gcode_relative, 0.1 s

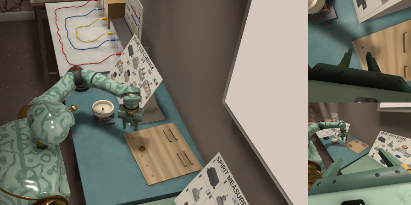R 261 -312 325, 68 70 -22, 73 -64 24, 110. L 524 268 81, 4 9 -100, 87 -49 -1, 42. Base. Camera 87 -950 1347, 31 69 -65, 94 -34 8

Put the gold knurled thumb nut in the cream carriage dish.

T2 G91 G1 X7.5 Y-18.7 Z-3.2 A-1.2 B0.5 C3.8 S41.6
